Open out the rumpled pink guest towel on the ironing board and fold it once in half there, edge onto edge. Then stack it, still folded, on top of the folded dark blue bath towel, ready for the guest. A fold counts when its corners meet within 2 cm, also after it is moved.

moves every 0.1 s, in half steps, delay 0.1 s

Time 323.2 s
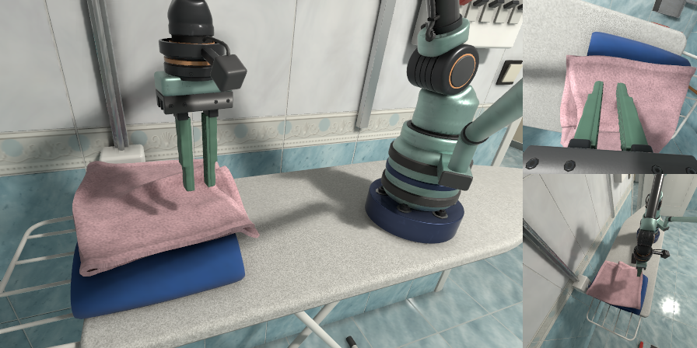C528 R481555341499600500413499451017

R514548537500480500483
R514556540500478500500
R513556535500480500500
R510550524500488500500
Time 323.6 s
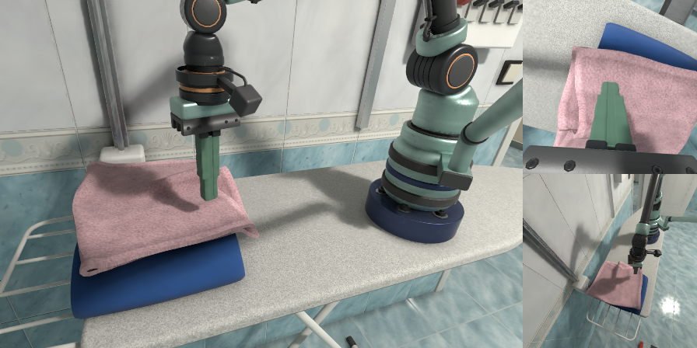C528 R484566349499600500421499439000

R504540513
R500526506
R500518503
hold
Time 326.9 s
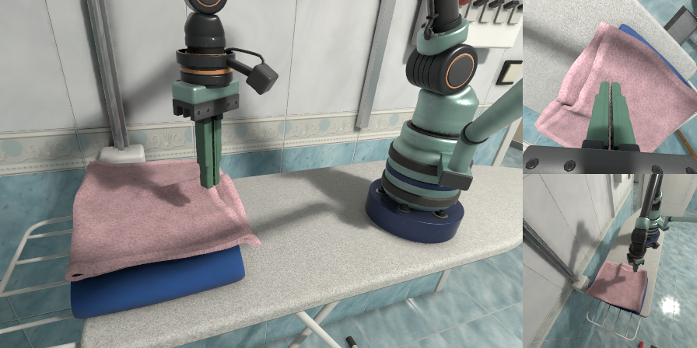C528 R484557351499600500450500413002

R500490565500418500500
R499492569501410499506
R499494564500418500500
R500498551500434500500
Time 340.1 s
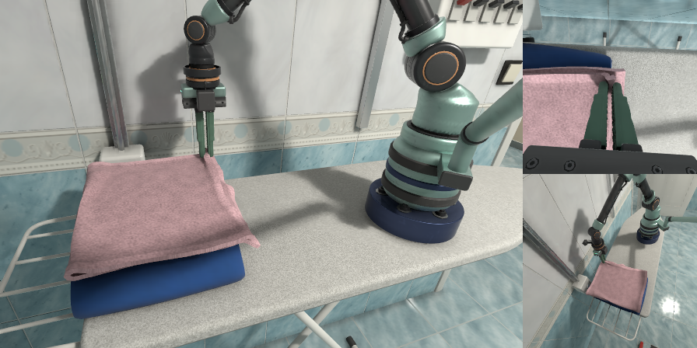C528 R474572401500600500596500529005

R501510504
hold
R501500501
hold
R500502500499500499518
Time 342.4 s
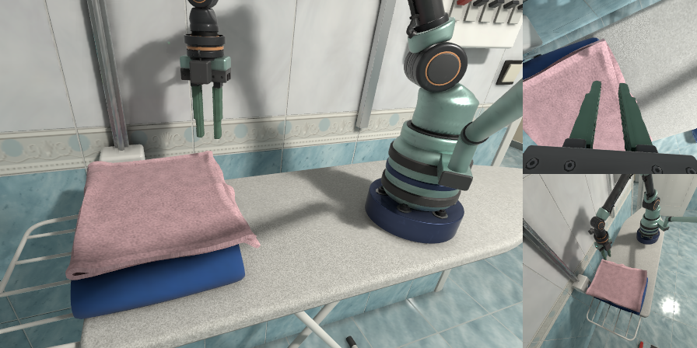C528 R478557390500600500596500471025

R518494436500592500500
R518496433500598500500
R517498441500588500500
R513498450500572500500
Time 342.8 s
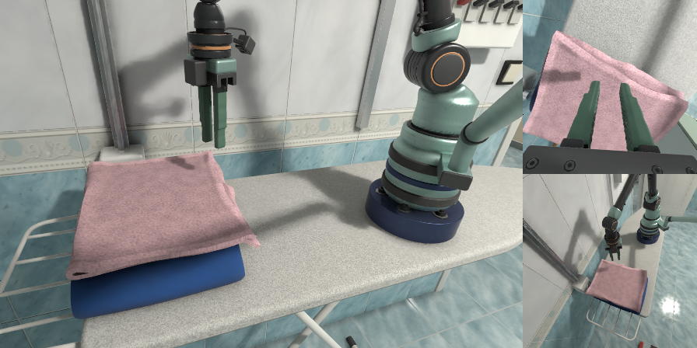C528 R482555376500600500556500417026

R507500473500542500500
R503500492
hold
hold
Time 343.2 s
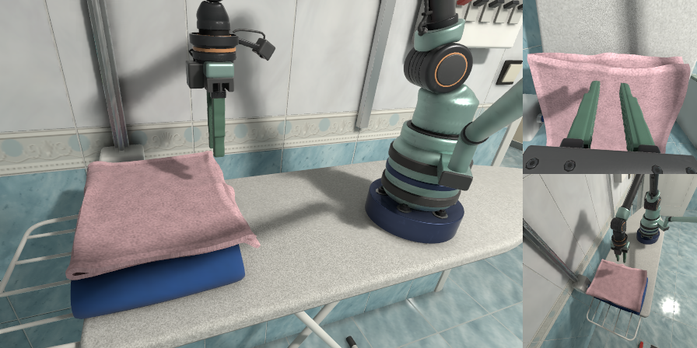C528 R483555371500600500533500406026

R504504487500520500500
R510506476500540500500
R513510467500554500500
R514512463500562500500
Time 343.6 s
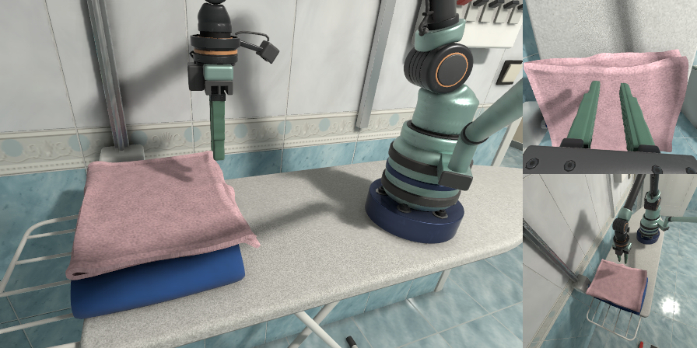C528 R485556367500600500514500401026

R517512460500566500500
R517510460500566500500
R517510460500568500500
R514512460500568500500
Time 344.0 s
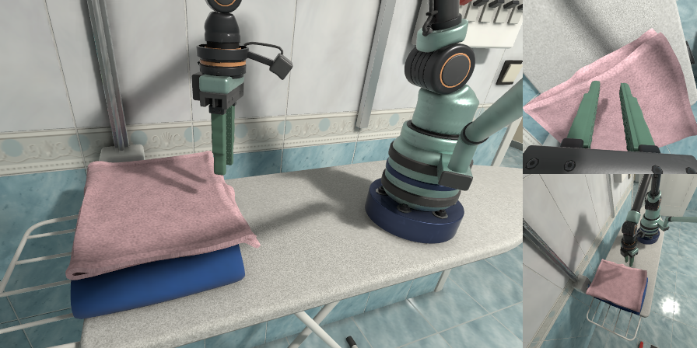C528 R488558360500600500472500404026

R515512462500566500500
R517512460500566500500
R517512460500566500500
R515512462500566500500
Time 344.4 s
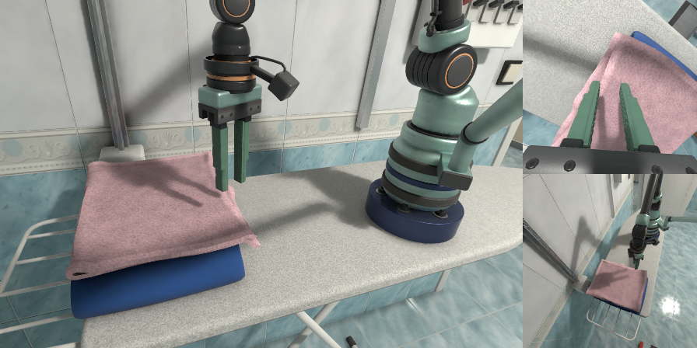C528 R492561350500600500425500434026

R513510467500556500500
R510506476500542500500
R506504486500524500500
hold
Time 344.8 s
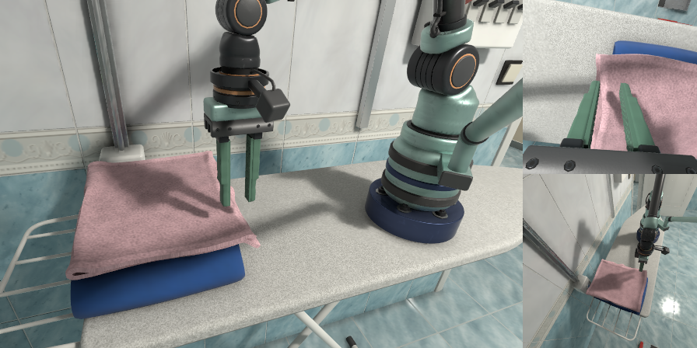C528 R495563344500600500406500466026

R500500500
hold
R501502501499500504506
R506518500490500521500
R510534499483500540508
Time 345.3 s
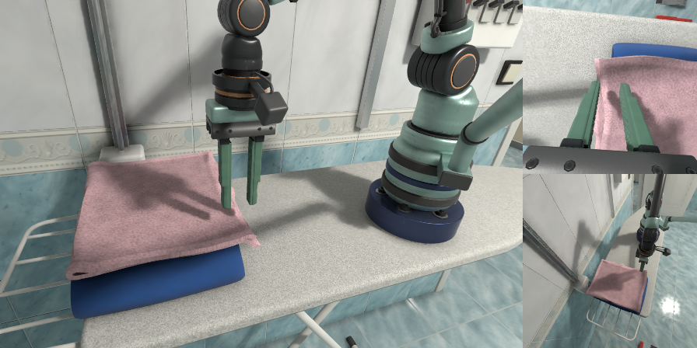C528 R495564344496600498406496467030

R511540497482500541500
R508540497485500533500
R503534497492500520500
R500530497496500510500
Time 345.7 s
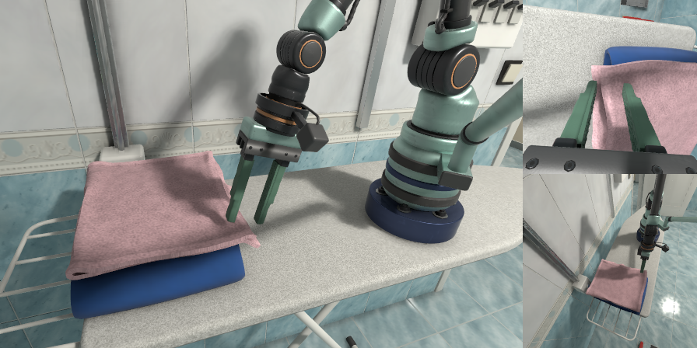C528 R497572343470595487410468469034

R500522497
R500514497
R500512497
hold
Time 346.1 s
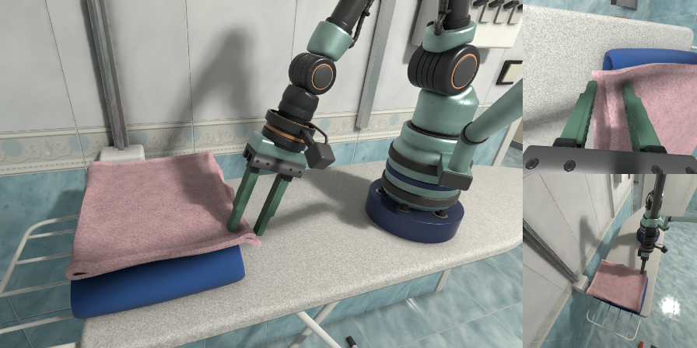C528 R497575343467593485412464470034

hold
R500506497
R501502499
R500502497
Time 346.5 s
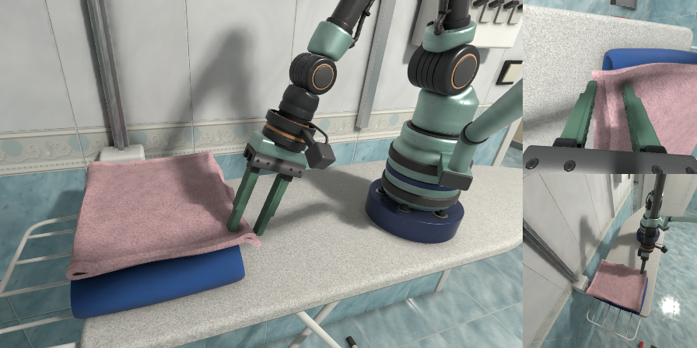C528 R497575343467593485412464470034

hold
hold
R500502497501500499489
hold
hold
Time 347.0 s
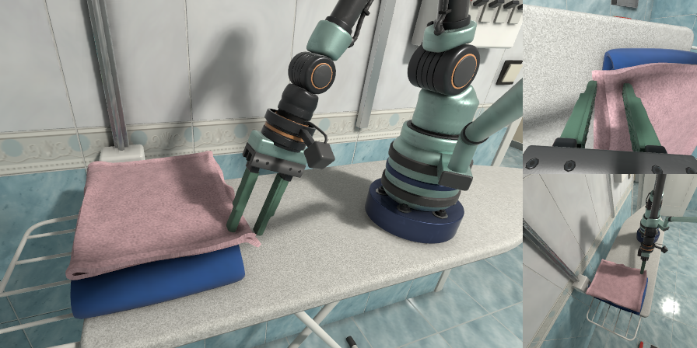C528 R497575343468593485411465470031

hold
R506504500500500497490
hold
R507506501501500496497
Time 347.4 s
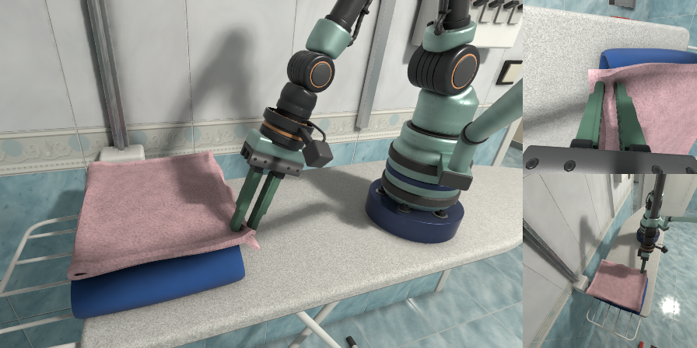C528 R496574343467593485412464470014

hold
R506506500501500496494
R506506500501500496494
hold
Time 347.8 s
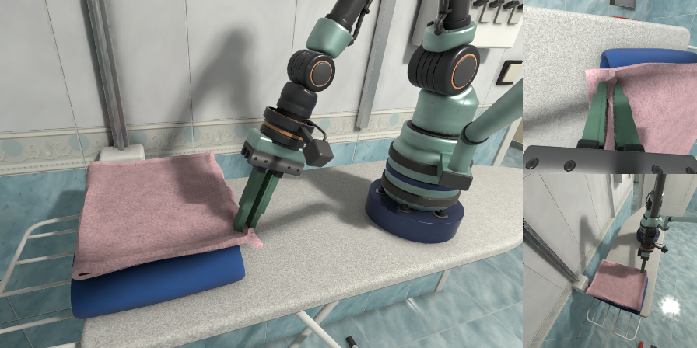C528 R496574343467593485412464470008

hold
R506506500501498499500
hold
hold
hold
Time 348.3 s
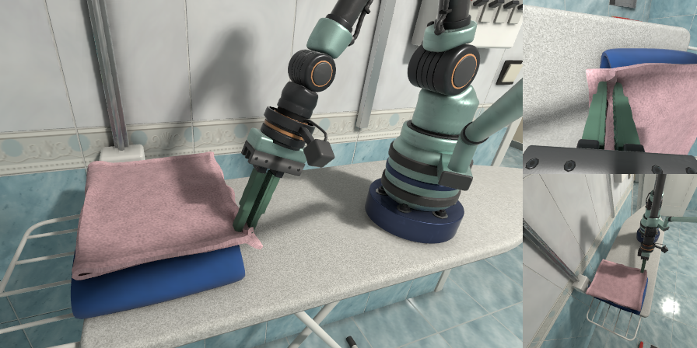C528 R496574343467593485412464470007

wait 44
R506500500
R507494501
R506490500
R506490500
R510494501499500499490
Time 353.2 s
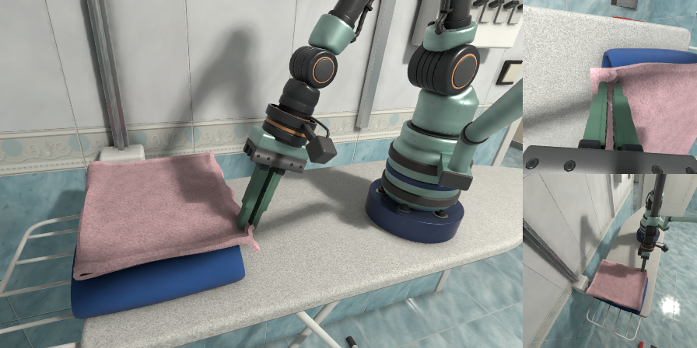C528 R497573343468594485412465469006

R516500504
R514504503500500500500
R510508501
hold
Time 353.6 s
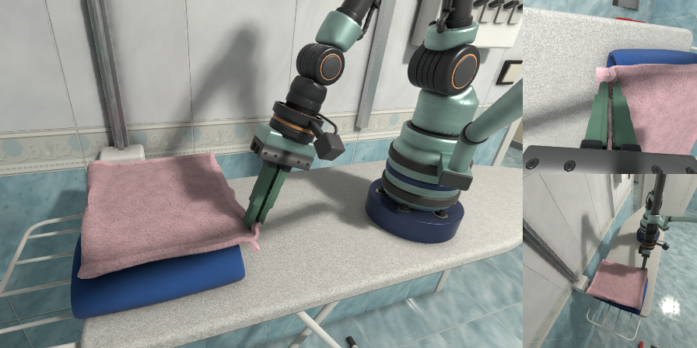C528 R500573343468594485411465470004

hold
hold
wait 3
R500500500500500500540
R500500500500500500540
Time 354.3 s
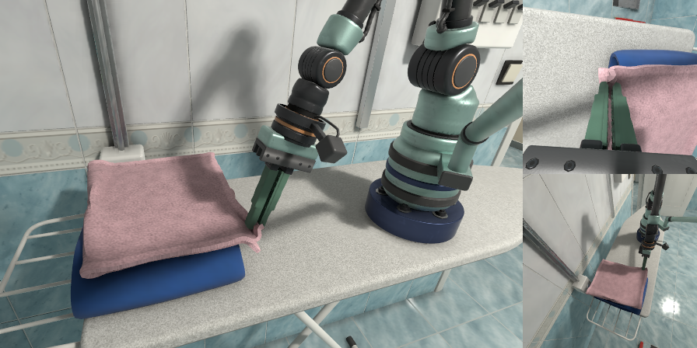C528 R500573344468594485411465470004

R500500500500500500540
R500500500500500500511
hold
hold
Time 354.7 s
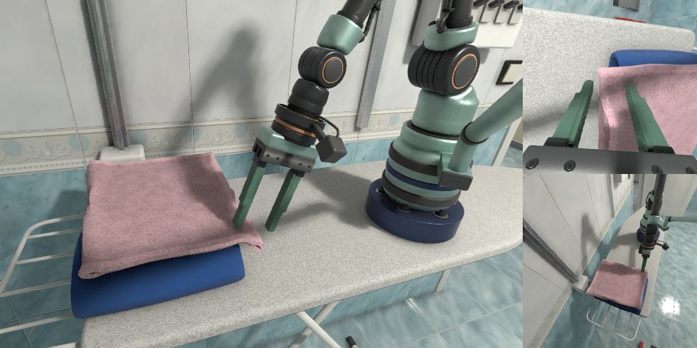C528 R500573344468594485411465470044

hold
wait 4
R504482501
R510462504501498499505
R513450513504492499500
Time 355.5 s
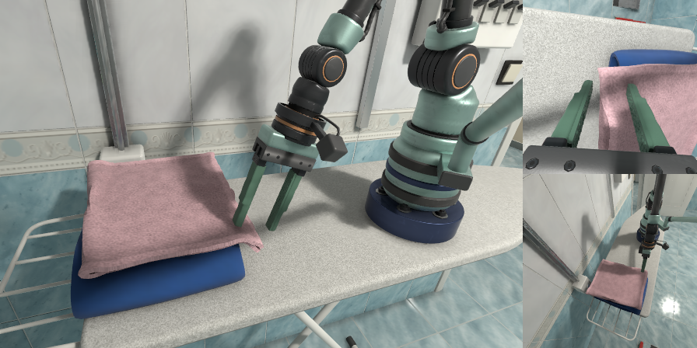C528 R501571344468594485411465470050

R514448525510482496515
R517448540520462491500
R520454551527442487505
R519468552527436487500
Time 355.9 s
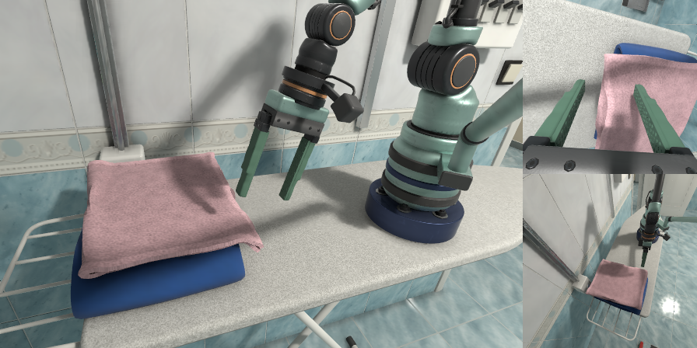C528 R504559350475596490419473448070

R516480549521438487503
R514486548517440489500
R513490547513442490503
R510492547513444490500
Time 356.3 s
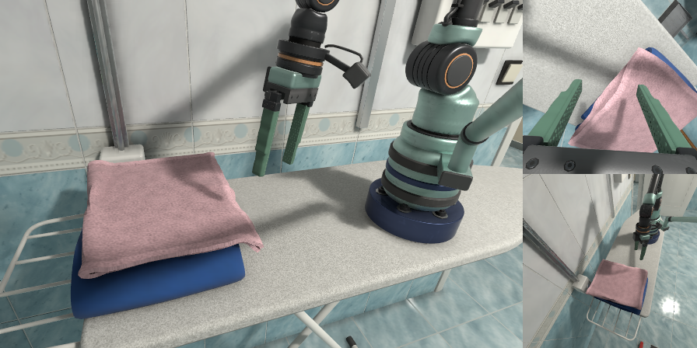C528 R508555361486599496450490414076

R509492545510444490500
R509494545507442490500
R509496542506442492503
R507496541504444490500
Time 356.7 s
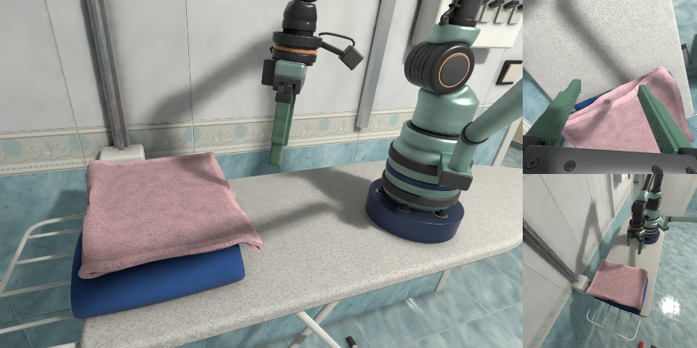C528 R510553370494600499490499401079

R504496538503444492500
R501498533501452496500
R501500524500464497500
R501500513500480497500
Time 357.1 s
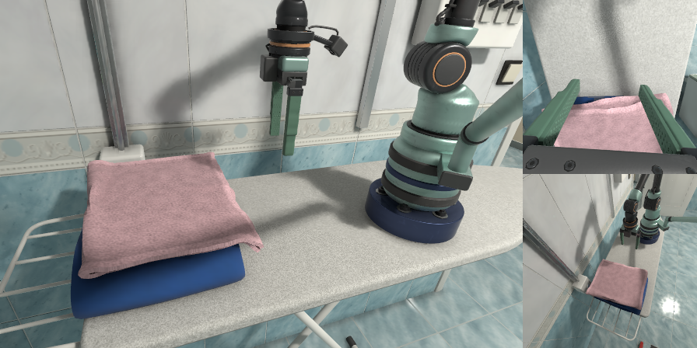C528 R511553378499600500527500404079

hold
hold
R500500500
R500500497
R507500482
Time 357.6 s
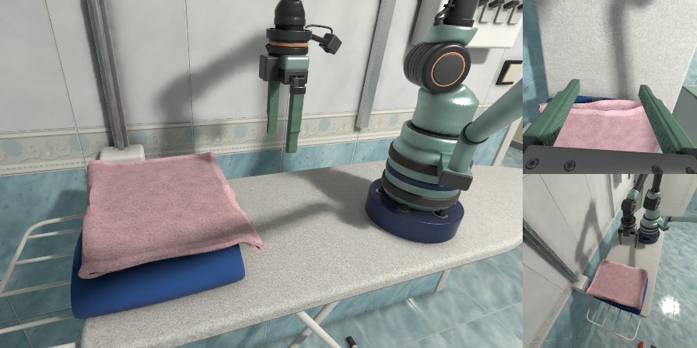C528 R511553379500600500533500406079

R515500462
R520500446
R521500442
R520500449
